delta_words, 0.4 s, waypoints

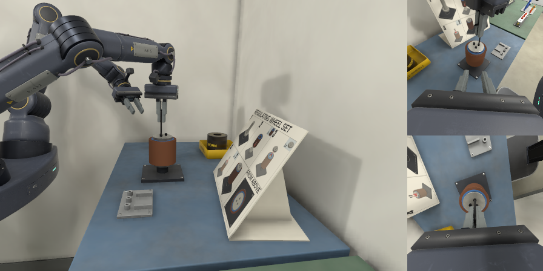R -144 149 880, 0 100 1, -100 0 4, 4. L -266 140 1010, 56 61 -55, -70 0 -71, 30. Base. Camera 363, 1 23 97, 100 -4 0

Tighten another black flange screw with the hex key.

R right 5 down 1 near 4 tipnear 1 cw 54 close 4 L right 0 tipaway 0 B500500500
